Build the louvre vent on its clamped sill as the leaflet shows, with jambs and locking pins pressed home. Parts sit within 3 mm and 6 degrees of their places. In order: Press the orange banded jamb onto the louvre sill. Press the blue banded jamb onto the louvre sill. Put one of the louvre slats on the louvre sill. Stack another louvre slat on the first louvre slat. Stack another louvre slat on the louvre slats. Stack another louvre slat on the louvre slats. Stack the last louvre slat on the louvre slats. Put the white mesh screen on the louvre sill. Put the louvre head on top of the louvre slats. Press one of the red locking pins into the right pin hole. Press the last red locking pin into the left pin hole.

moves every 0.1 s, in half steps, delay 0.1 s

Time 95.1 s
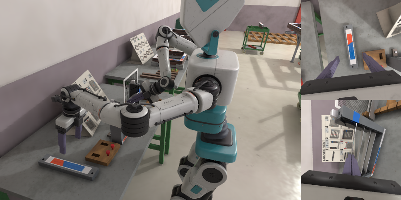C528 R471642511421556527553583484001e520553551 L415648426481598505528501596095e490585381

R492508503
R490508502
R493506502
R493504502
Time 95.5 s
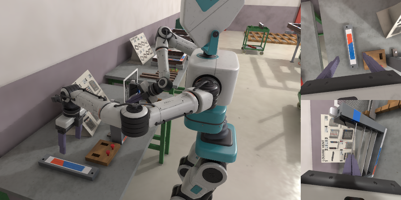C528 R469643512421556527553583484001e520554551 L415648426481598505528501596095e490585381

R496504501
R496504501
hold
R497502500
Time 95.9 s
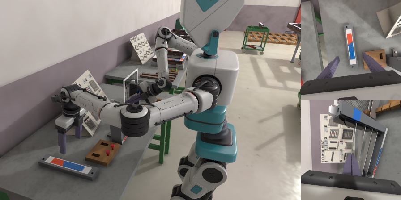C528 R468644512422556527553583484001e519555551 L415648426481598505527501596095e490585381

R497502500
hold
R497502500
hold
hold
hold
R500500500
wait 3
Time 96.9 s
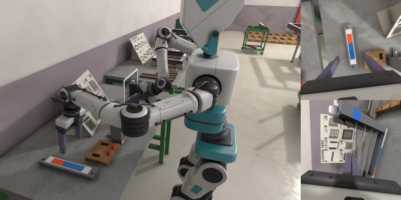C528 R468644512422556527553583484001e519555551 L415648426481598505528501596095e490585381

R500500500500500500518
hold
hold
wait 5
R508494497 Le500508500
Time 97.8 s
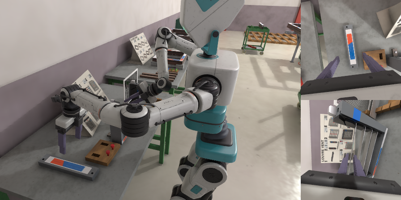C528 R468644512422556527553583484019e519555551 L415648426481598505528501596095e490585381

R517486494
R531478491
R544470489499500499500
R557470496497500492500
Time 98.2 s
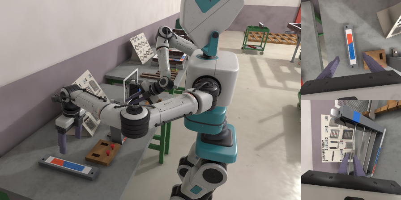C528 R473640511422556527554583483019e521552551 L415648426481598505528501596095e490586381

R560474510495500482500
R553488529494500475500
R543500539492502470500
R536508543491502469500
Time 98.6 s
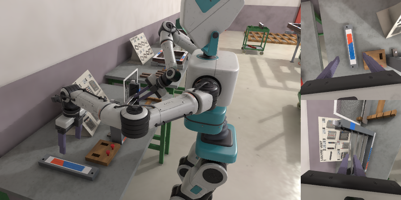C528 R485636514430568524565574480019e527547564 L415648426481598505528501596095e490586381

R535508545488500469500
R535510550488500469500
R536512554491500469500e558506581
R539518560491500469500
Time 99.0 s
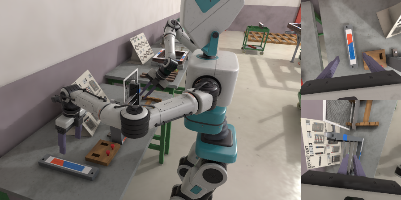C528 R493638525448584518580555475019e538547583 L415648426481598505528501596095e490586381

R544522564491500469500
R544526573490500470500
R541530578491500472500
R534532580492500473500e566534558
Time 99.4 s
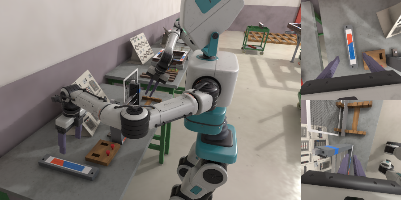C528 R502643540468594511590534472019e554555601 L415648426481598505528501596095e490586381

R528532580494502475500
R517532580495502479500
R506534581497500483500
R492534578497500489500
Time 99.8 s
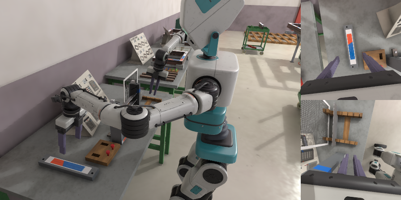C528 R506650557485599506594516470019e565563610 L415648426481598505528501596095e490586381

R482536577498500493500
R473538577e514538514
R469538576501500499500
R463536570500500497500
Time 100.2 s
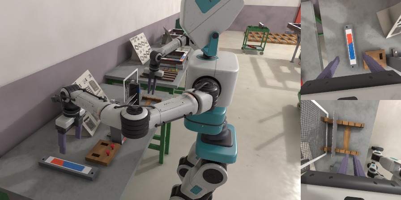C528 R502658574490599505595511470019e569571613 L415648426481598505528501596095e490586381

R455530565
R442522561
R435516556
R439524546
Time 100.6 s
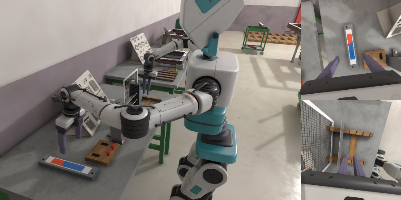C528 R491664588492600504595509470019e562574611 L415648426481598505527501596095e490586381

R448536534
R468546519
R485550507
R494546503 L500500500
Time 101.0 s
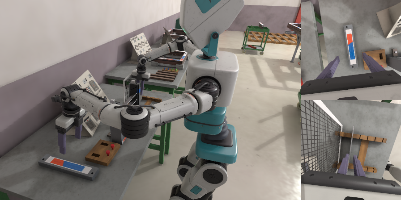C528 R482673594492600504595509470019e555579609 L415648426481598505527501596095e490586381

R497538500
R499528501501500501500
R499518501
R500510500
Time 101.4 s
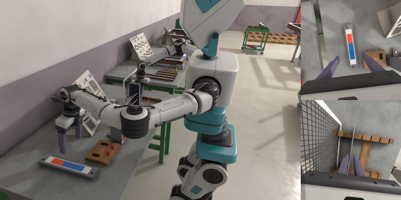C528 R481680595491599505595510470019e553582608 L415648426481598505527501596095e490586381

hold
hold
hold
R499500501500500500481
Re497492497
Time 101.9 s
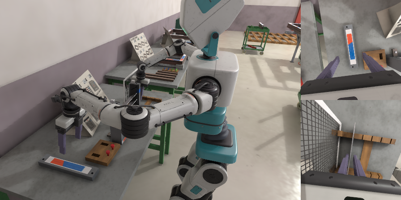C528 R481681595491599505595510470019e553582608 L415648426481598505528501596095e490586381

hold
hold
hold
hold
hold
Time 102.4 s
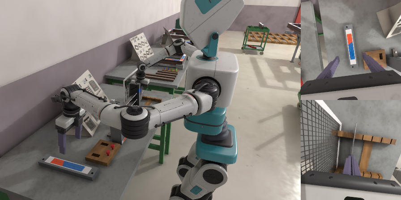C528 R481681595491599505595510470001e553581608 L415648426481598505527501596095e490587381

hold
R501492499
R501482499
R504470499
R504466499
R506462497
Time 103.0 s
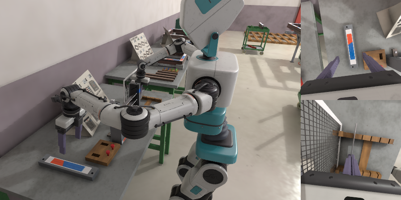C528 R482677595491599505595510470001e555579608 L415648426481598505527501596095e490587381

R511456494
R527454487
R543458481500500497500
R559464473499500496500
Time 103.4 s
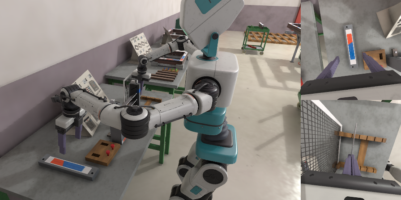C528 R486667593491599505595510470001e561575611 L415648426481598505528501596095e490587381

R566466466497500494500
R569466460497500494500
R564466456499500496500e538484509
R551466447
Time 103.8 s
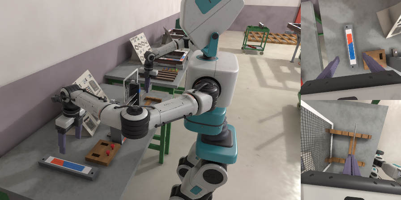C528 R500660585494600504595507470001e571572614 L415648426481598505528501596095e490586381

R536468437500500500500
R521470429501500501500
R510472423501500504500
R501472421500500506500e467472482
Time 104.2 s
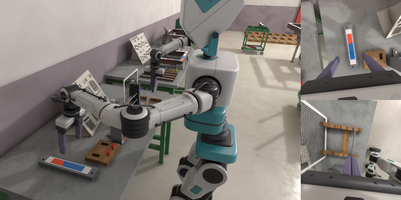C528 R507654573493600505595508470001e572569613 L415648426481598505527501596095e490586381

R497470422502500507500
R494466425502500510500
R490462427503500514500
R483458428506500517500
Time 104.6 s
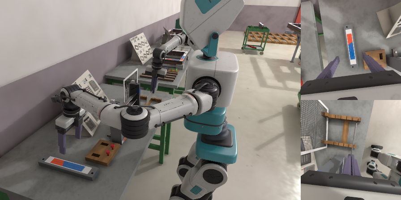C528 R506646554485599507594516470001e561561607 L415648426481598505527501596095e490586381

R476456430506500520500e454454458
R469454431506500523500
R466452434506498525500
R468452436506498525500
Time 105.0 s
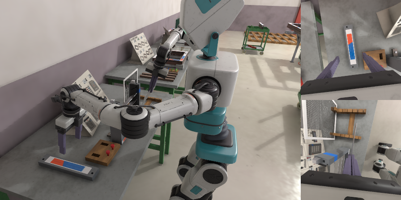C528 R501636539470595512590532471001e551551597 L415648426481598505527501596095e490586381

R469454437508500527500
R471460438509500528500e460454429
R473466441509500531500
R476470444509500531500
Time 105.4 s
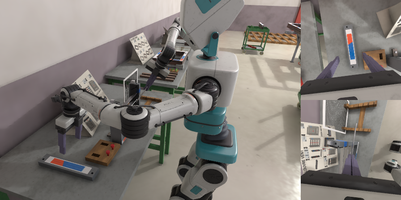C528 R494627525451585518581552474001e542542582 L415648426481598505527501596095e490586381

R479474447510498530500
R479478449510500530500
R482480452509500531500
R485484455508498527500
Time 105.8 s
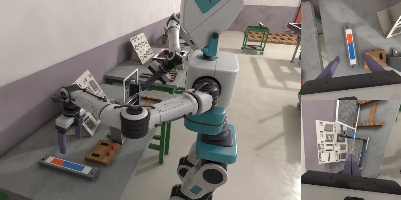C528 R490622514433570524567571479001e535536563 L415648426481598505527501596095e490586381

R487488462506498523500e486488425
R481496476505500518500
R476506488504500513500
R477512498
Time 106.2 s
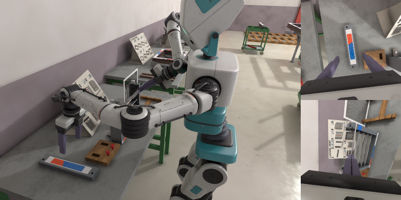C528 R486620507423557527555582483001e532536550 L415648426481598505527501596095e490586381

R483512503
R490508504
hold
hold
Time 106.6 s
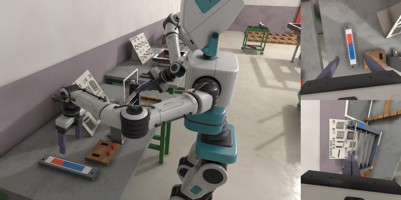C528 R483622507422556527554583484001e531537550 L415648426481598505528501596095e490586381

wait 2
R497502503
R494504506
R493506504
R492506503
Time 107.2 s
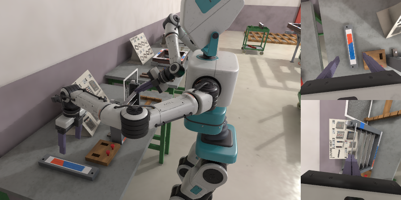C528 R482623508422556527554583484001e531537551 L415648426481598505527501596095e490586381

R492506503
R492506503
R492506503
R492506503
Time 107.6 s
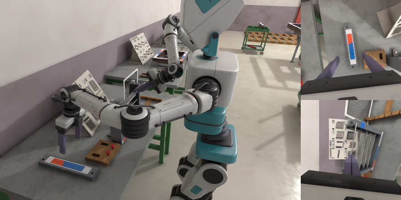C528 R480624509422556527554583484001e530539551 L415648426481598505527501596095e490586381

R492504503
R492504503
R492506503
R492506503
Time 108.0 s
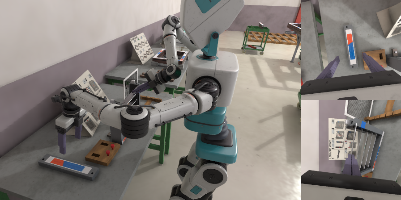C528 R478625509422556527554583484001e529540552 L415648426481598505527501596095e490586381

R492506503
R492506503
R492506503
R492506503
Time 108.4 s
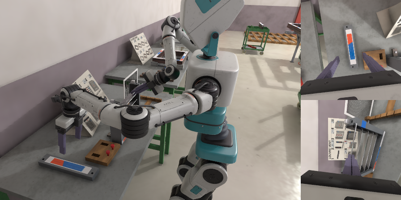C528 R476627510422556527554583484001e528541552 L415648426481598505528501596095e490586381

R492506503
R490506502
R490506502
R492506503
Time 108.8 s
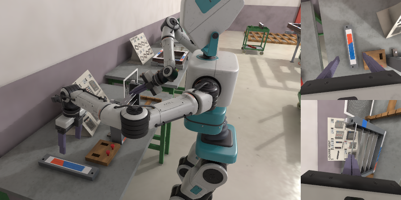C528 R474628510422556527554583484001e528542552 L415648426481598505528501596095e490586381

R492506503
R493506504
R493506504
R492506503
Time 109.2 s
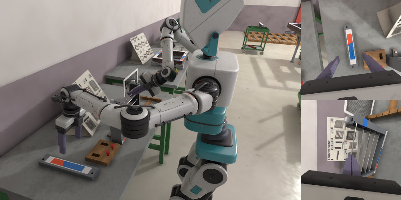C528 R472630511422556527554583484001e527543553 L415648426481598505528501596095e490586381

R492506503
R492506503
R492504503
R492504503
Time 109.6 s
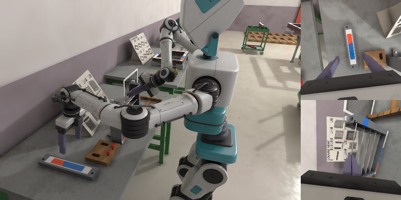C528 R470631512422556527554583484001e526544553 L415648426481598505528501596095e490586381

R492506503
R493506502
R494506500
R496504501
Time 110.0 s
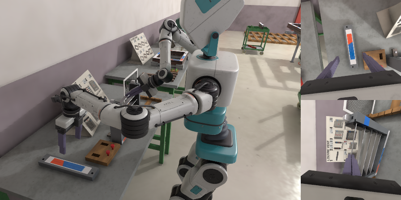C528 R469632512422556527554583484001e526545553 L415648426481598505528501596095e490586381

R496502501
hold
R499502501
R499502501
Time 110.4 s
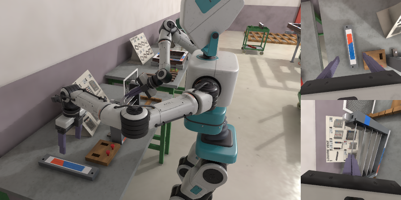C528 R468633513422556527554583484001e525545554 L415648426481598505528501596095e490586381

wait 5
R497500500500500500518
hold
hold
hold
hold
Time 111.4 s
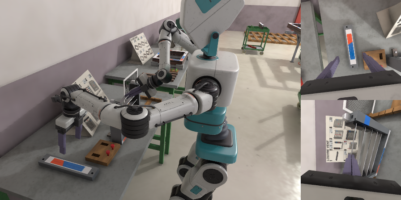C528 R468633513422556527554583483019e525545554 L415648426481598505528501596095e490586381

R500502500
hold
hold
R500500500
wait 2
R508492497e505490491
R521484493
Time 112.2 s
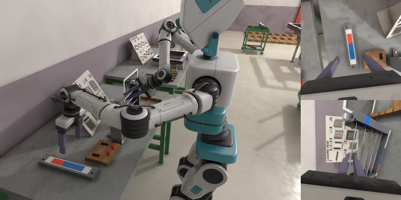C528 R468633513422556527554583483019e526545553 L415648426481598505527501596095e490586381

R535476489
R542470491
R544464506497502489500
R542464526494502477500
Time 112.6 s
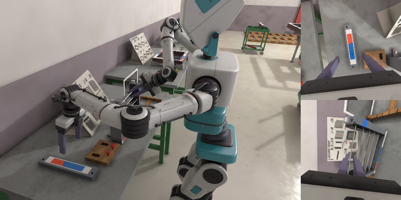C528 R476628511422557527555582483019e530539555 L415648426481598505528501596095e490586381

R532470542492500473500
R522478549490500470500
R518482551488500469500
R515480551490500470500
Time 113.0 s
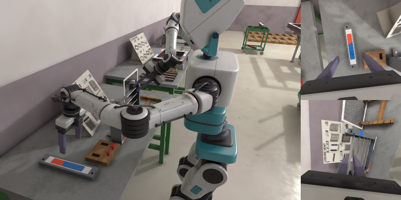C528 R482621520436574522570568478019e541537575 L415648426481598505528501596095e490586381

R514478555491500469500
R511478561491500469500
R508482566491500469500e542520554
R506484572492500470500
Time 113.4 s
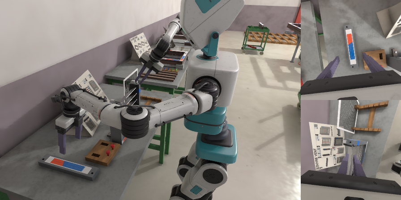C528 R485617531452586517582551474019e549540587 L415648426481598505528501596095e490586381

R496488576492500473500
R489494581494500477500
R482500582495500482500
R478504584497500486500
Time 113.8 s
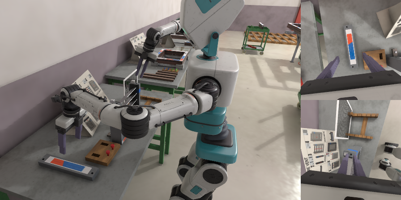C528 R484614547471595511591531472019e555546596 L415648426481598505528501596095e490586381

R472504584498502487500
R471506585498502487500
R472506584497500489500e492514503
R473506583497500489500
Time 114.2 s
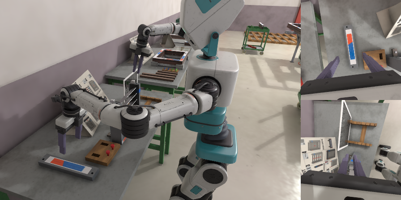C528 R477615568483598507594519470019e555553600 L415648426481598505527501596095e490586381

R475504581497500489500
R475504581498500487500
R475504581498500487500
R476508580497500489500
